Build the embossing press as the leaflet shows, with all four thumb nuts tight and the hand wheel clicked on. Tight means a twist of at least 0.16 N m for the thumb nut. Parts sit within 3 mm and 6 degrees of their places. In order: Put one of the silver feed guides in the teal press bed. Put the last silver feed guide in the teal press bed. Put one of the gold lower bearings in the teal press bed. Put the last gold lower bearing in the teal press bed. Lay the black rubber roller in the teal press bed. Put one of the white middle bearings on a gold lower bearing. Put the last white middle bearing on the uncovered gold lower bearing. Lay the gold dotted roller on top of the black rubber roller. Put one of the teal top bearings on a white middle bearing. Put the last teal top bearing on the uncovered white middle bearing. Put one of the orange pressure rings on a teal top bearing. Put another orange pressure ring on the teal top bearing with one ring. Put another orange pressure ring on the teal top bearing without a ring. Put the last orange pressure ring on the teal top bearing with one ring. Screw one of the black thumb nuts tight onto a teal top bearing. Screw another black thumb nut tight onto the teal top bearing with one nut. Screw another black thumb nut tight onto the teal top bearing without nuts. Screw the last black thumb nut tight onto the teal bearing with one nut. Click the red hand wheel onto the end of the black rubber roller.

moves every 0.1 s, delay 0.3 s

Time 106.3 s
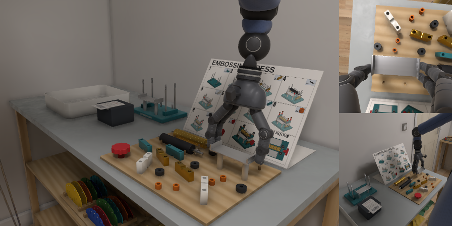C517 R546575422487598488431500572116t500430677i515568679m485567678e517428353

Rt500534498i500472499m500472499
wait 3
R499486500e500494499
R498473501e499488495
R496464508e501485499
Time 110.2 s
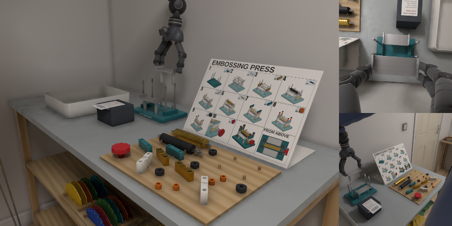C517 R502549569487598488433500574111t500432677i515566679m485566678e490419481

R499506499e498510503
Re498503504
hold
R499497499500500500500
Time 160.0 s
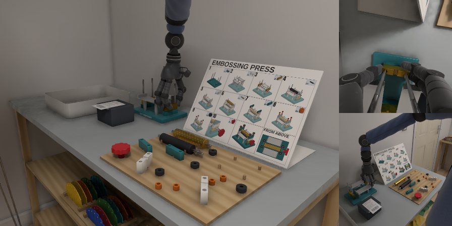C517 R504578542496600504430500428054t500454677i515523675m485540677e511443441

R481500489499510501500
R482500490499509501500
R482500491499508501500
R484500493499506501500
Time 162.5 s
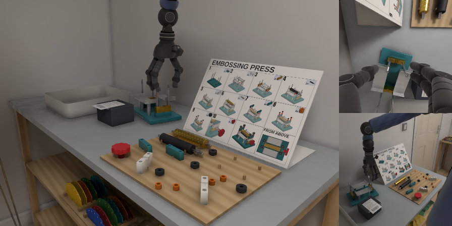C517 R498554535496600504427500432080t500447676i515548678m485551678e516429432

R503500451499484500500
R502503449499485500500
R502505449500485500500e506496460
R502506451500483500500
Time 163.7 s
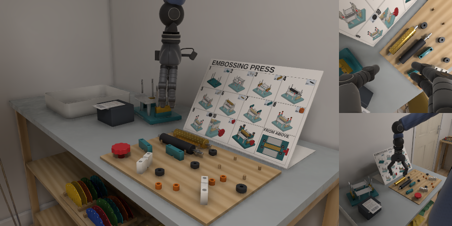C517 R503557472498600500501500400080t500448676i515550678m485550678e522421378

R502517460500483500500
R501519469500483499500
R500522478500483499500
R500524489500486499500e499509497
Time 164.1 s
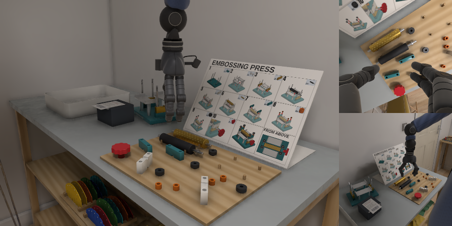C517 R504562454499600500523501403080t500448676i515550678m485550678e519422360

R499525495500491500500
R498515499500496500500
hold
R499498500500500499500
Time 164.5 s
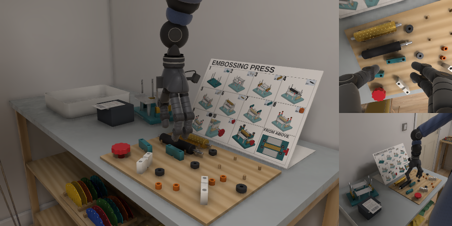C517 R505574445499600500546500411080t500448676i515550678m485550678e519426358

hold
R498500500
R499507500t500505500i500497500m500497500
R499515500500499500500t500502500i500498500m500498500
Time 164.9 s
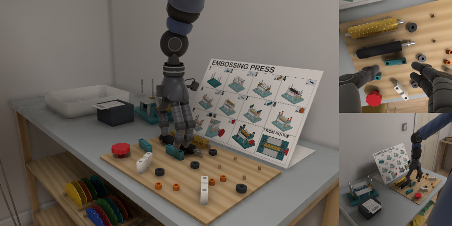C517 R505576445500600500547500412080t500448676i515550678m485550678e519427358

R499519500t500505500i500496500m500496500
R499518500t500500501i500500501m500499500
R499513500t500499500i500501500m500501500
R498509500i500501500m500501500
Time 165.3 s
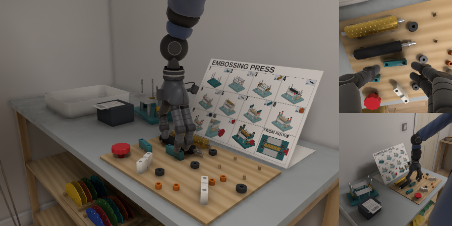C517 R505581445499600500548500412076t500450676i515548678m485549678e519431360

R498504500t500499500
hold
hold
Rt500504500i500496500m500496500
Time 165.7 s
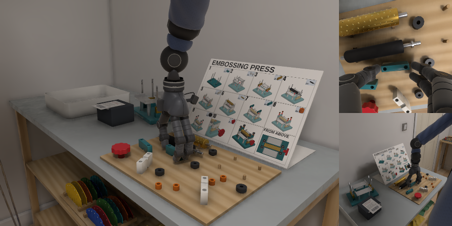C517 R505587445500600500548500412076t500450676i515548678m485548678e519434361

Rt500512500i500488500m500488500
Rt500512500i500488500m500488500
Rt500501500i500499500m500499500
Rt500511497i500491498m500495498
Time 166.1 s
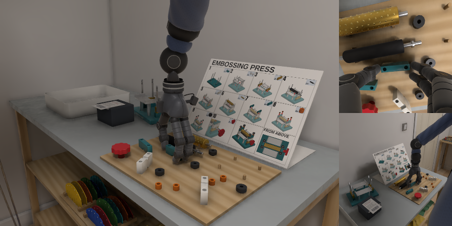C517 R505587445500600500548500412068t500454677i515544678m485544678e519434361

Rt500523494i500481496m500487497
Rt500530491i500475494m500481495
Rt500526492
Rt500529492i500464492m500487497
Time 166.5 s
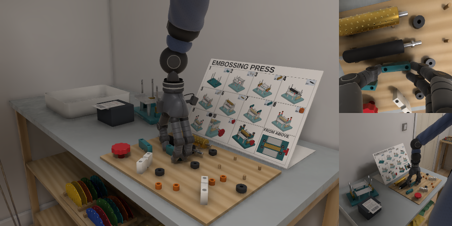C517 R505587445500600500548500412058t500459676i515545678m485534677e519434361

Rt500526492i500462491
Rt500525493m500495499
R499498500t500521495i500468494m500501501
R499496500t500519496i500470495m500504502
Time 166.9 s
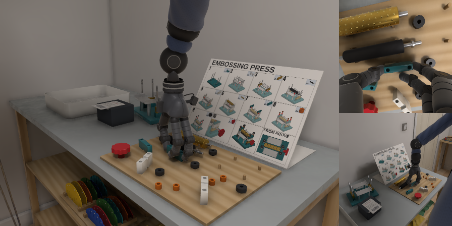C517 R505587445500600500548500412046t500464675i515549678m485517673e519434361

R498493499t500517496i500471495m500505502
R496493495t500516496i500472495m500505501
R493494491t500515497i500473496m500504501
R491496487t500514497i500472496m500503501e495504483
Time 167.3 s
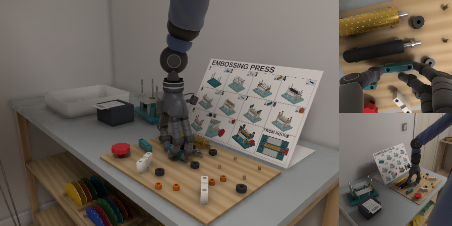C517 R505586445500600500548500412048t500464676i515549678m485519674e519433361

R490499486i500469494e493510478
R492502489t500516496i500470494e494511484
R495503493t500516496e497506492
R497503498e499503498
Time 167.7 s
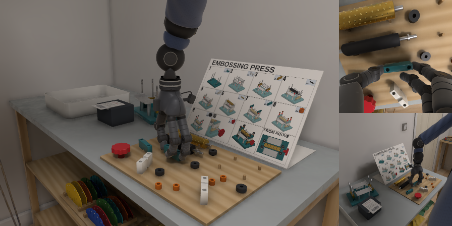C517 R502585439500600500548500412050t500462676i515547679m485523675e517434354

R498502500e500501501
Rt500515496i500472495e500500500
hold
hold
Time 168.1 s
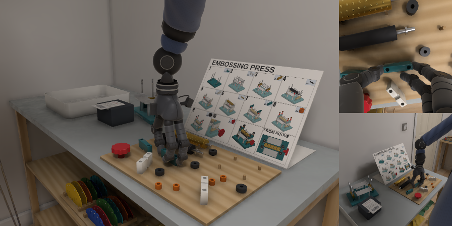C517 R501587438500600500548500412050t500462676i515547679m485523675e516436352

R499499500t500512497i500479497
Rt500504499i500493499
Rt500499500i500501500m500501500
Rt500498500i500502500m500502500
Rt500497500i500503500m500504500
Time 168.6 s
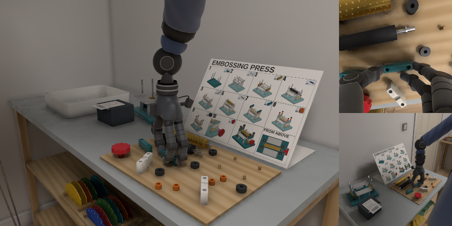C517 R501587438500600500548500412052t500461676i515548679m485523675e516436352

Rt500497500i500504500m500505500
Rt500489500i500511500m500522502
Ri500508499m500523502
Ri500503499m500518502
Ri500497500m500509501
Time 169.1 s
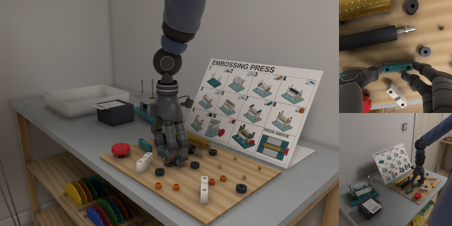C517 R501587438500600500548500412060t500457676i515552679m485528675e516436352

R498496500i500495500
R498483500i500494500
R499472500
R499479500i500497500m500501500
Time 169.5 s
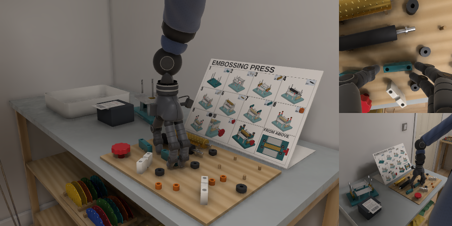C517 R501587438500600500548500412081t500448676i515555678m485549678e516436352

R499492501
hold
R499499500
R499499500500501499500t500504500i500496500m500496500
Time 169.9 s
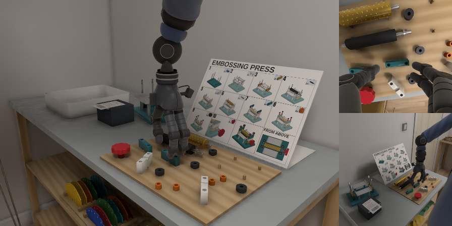C517 R501579438500600500548500412080t500448676i515551678m485550678e516432349

R501498503500506499500t500512500i500488500m500488500
R503497505500512499500t500512500i500488500m500488500
R504497506500516499500t500512500i500488500m500488500
R505498508500517499500t500501500i500499500m500499500
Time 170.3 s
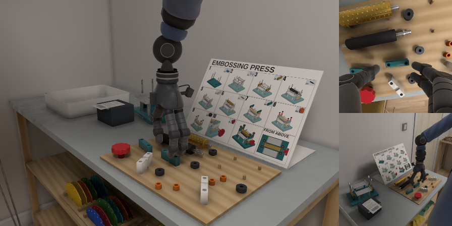C517 R501579438501600500544500410071t500453677i515547678m485546678e516432350

R506498509500517499500t500508499i500493499m500493499
R506497508500518499500t500503500i500496500m500496500
R506497507500518498500t500505500i500495500m500495500e502499504
R506497507500518498500t500505499i500496499m500496499
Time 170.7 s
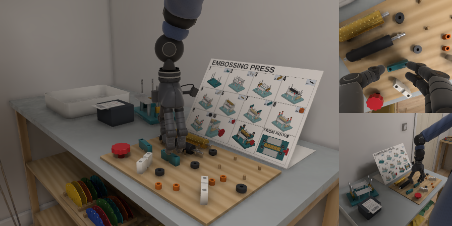C517 R504578442502600500520500402053t500462676i515538678m485537678e516434352

R506497508500517498500t500516496i500488497m500488497
R505497508500517499500t500503500i500497500m500497500
R505497508500518499500t500495501i500502501m500502501
R506497507500518498500i500505502
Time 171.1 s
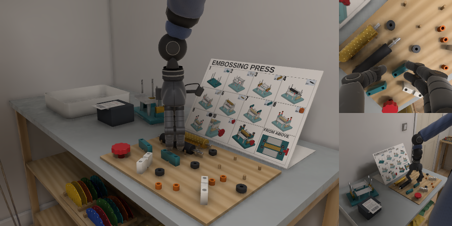C517 R508578445504600500492500400035t500472675i515530677m485529677e517434355

R506497507499517498500t500495501
R506497508499517499500
R505498508499517499500
R505498508499518499500e502502509
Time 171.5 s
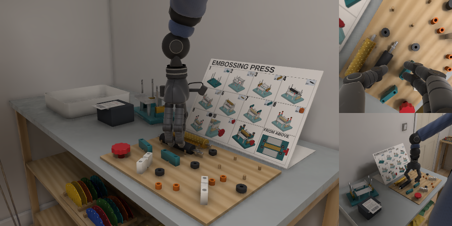C517 R510577447505600499468500405040t500468676i515531678m485530678e518435358

R506497508500518498500e502500510
R506497507499517498500
R505497506499515499500
R504497506499512499500
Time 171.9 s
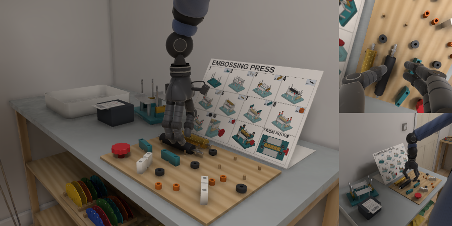C517 R513577451505600496444500417042t500467676i515531678m485531678e519436362

R502498503500507499500
hold
hold
R498498501500500500500
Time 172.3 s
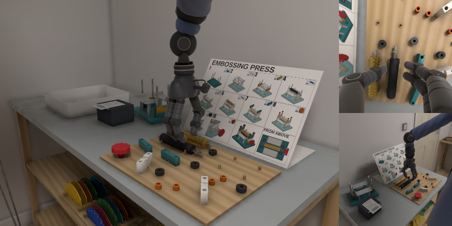C517 R516576454506600494428500431042t500467676i515531678m485531678e519437365

R498500501
R497507503499500500500
R496515504
R497518503
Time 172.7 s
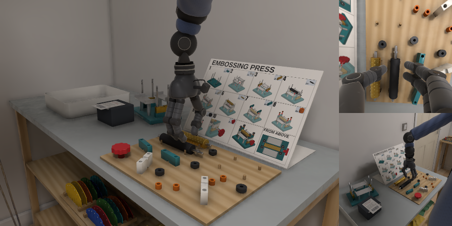C517 R516576454506600494427500432042t500467676i515531678m485531678e519437366

R498518501
R499514500
R498509499
R498504500
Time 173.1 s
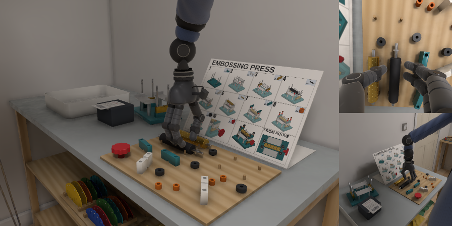C517 R516584455505600493427499432042t500467676i515531678m485531678e519442369

hold
hold
hold
Rt500505500i500495500m500496500
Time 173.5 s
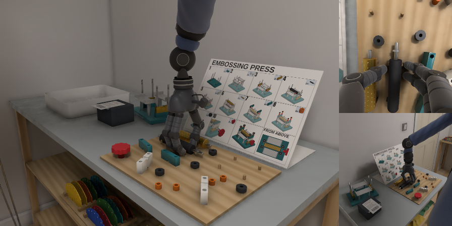C517 R515587455506600493427500432042t500467676i515531678m485531678e519443370

hold
R498498500t500505500i500495500m500496500
Rt500505500i500499500m500496500
Rt500504500m500496500
Rt500499500m500496500
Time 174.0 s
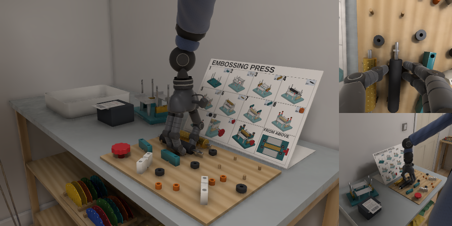C517 R515587455506600493427500432034t500471676i515528678m485527678e519443370

Rm500500501
Rt500504499i500496499m500499500
Rt500509497i500493498m500495498
Rt500512497i500491498m500493498
Rt500510497m500493498
R499498500i500492498
hold
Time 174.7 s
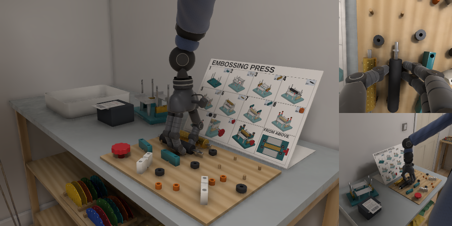C517 R515587455506600493427500432029t500474676i515527678m485524678e519443370

hold
R499496500
R499493500
R499492500
R499491500
R498494500
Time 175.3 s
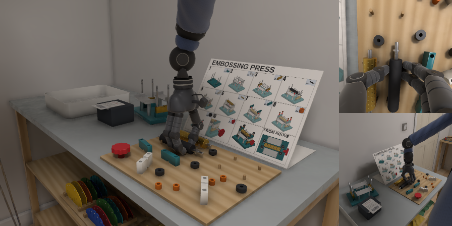C517 R515586455506600494427500432028t500475676i515527678m485524678e519443369

Rt500509497m500491497
hold
hold
R499491500t500512496i500492498m500489496
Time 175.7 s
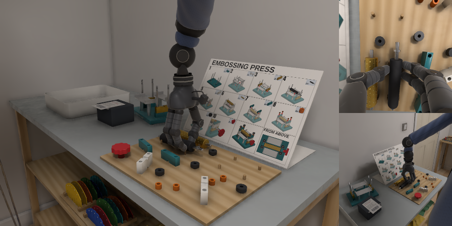C517 R515585455506600493427500432027t500475676i515525678m485524678e519442369

R498484501t500521492i500484495m500482493e501492499
R498478502500501500500t500529487i500478492m500476490e502487498
R498472506501502500500t500529487m500476490
R496466516501503501500t500529487i500478492m500475490
R494462527501504501500
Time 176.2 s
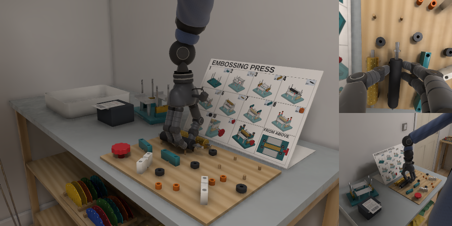C517 R515581455506600493427500432026t500476676i515524677m485524678e519439369

R491465536501504502500
R491470542500504501500
R490475545500504501500e504493539
R489478546501503501500e503492538
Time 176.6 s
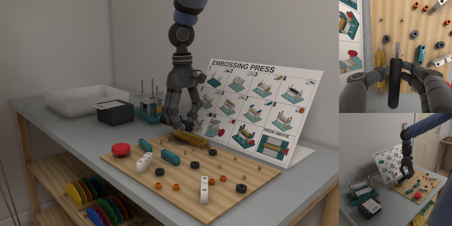C517 R513565466504600495423500436025t500476676i515524677m485524678e521433374

R489479547501503501500e502486543
R489480546501504501500e501481546
R490479547502504501500e499485543
R490480547502503501500e498492538
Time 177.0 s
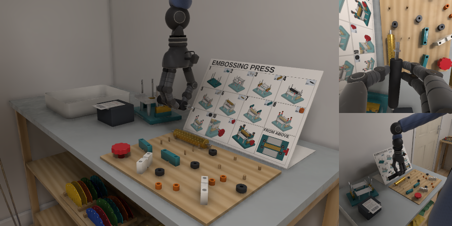C517 R509557483503600496420500440025t500476676i515524677m485524678e522428392

R489480547502503500500e496493540
R488482546501503500500
R490483548502503501500
R489492546502504501500
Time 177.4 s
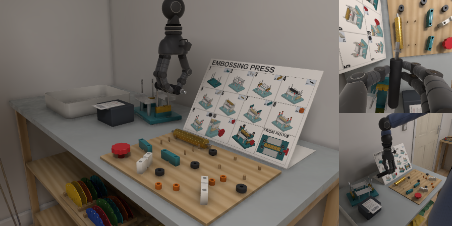C517 R505549504501600497417500444025t500476676i515524677m485524678e521423411

R492504537502504500500e492492537
R493515524502504500500
R496511511
hold
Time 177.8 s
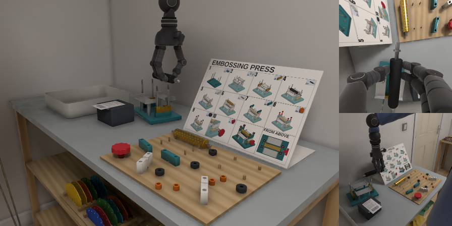C517 R501546526500600499414499450025t500476676i515524677m485524678e517420429

hold
hold
R498510502
R497524504
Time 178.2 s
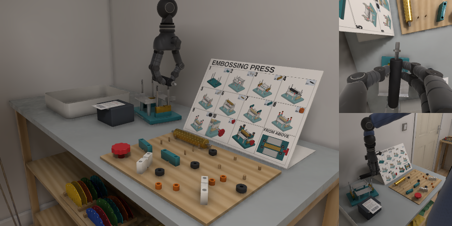C517 R500549529500600500412500452025t500476676i515524677m485524678e517421431

R497534502
R498537501
R498535500e495523509
R498529499
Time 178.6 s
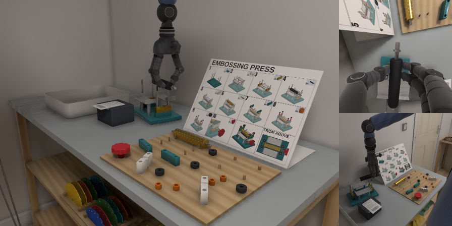C517 R500559530500600499412500452025t500476676i515524677m485524678e516428434

R498516499
R498504499
hold
hold
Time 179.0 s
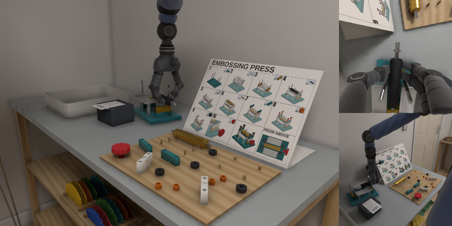C517 R499572530500600499412500452025t500476676i515524677m485524678e514436436

hold
R499500500
R499503500
R498504500
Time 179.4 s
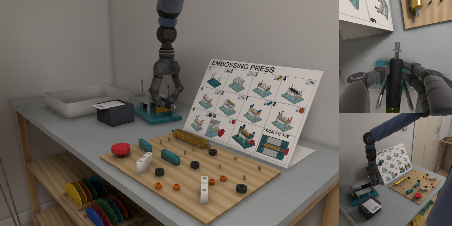C517 R499572530500600500413500452025t500476676i515524677m485524678e514436436

R498497500
hold
hold
hold
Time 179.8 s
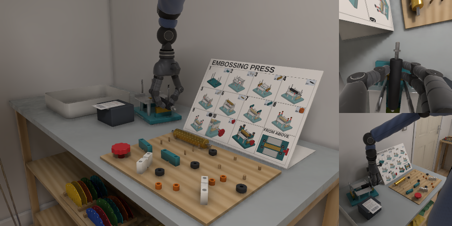C517 R500573530500600500413500452025t500476676i515524677m485524678e514436435

hold
hold
R499499500499500500500t500522491i500483495m500481493
Rt500508497i500494498m500493498
Rt500499500i500501500m500501500
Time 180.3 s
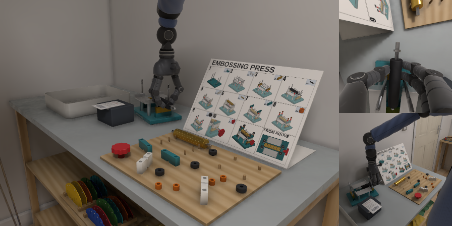C517 R499573530500600500413500452025t500476676i515524677m485524678e514436436

Rt500498500i500502500m500502500
Rt500497500i500503500m500503500
Rt500497500i500504500m500504500
Rt500493500i500506500m500506500
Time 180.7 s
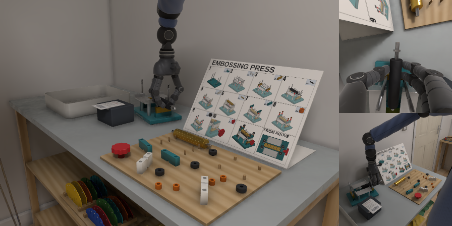C517 R500573530500600499413500452029t500474676i515526678m485525678e514436436

Rt500495500i500504500
hold
Rt500499500
hold
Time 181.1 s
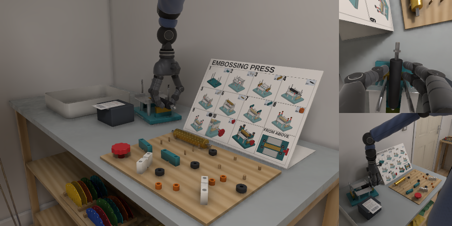C517 R500573530500600499413500452039t500469676i515531678m485530678e514436436

hold
R499498500501499500500
R501499496504495500500
R504499490507490501500
R506500486509487502500
R507500486510486502500
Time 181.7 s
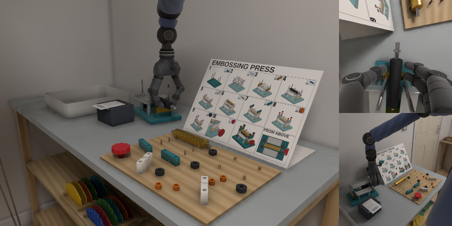C517 R500573530500600501413500450042t500467676i515532678m485532678e515436433

R507500486510486502500
R507500487511486502500
R507501487511486502500
R507501486511486502500
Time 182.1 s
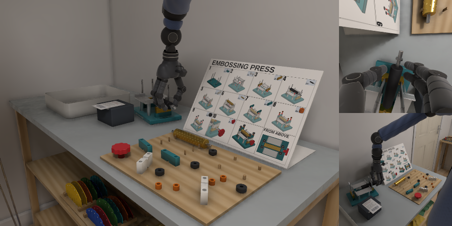C517 R503573524496599515427507432042t500467676i515532678m485532678e519436417

R507500486511486502500
R507500486510486502500
R507500488509487502500e501501475
R505500491508489502500
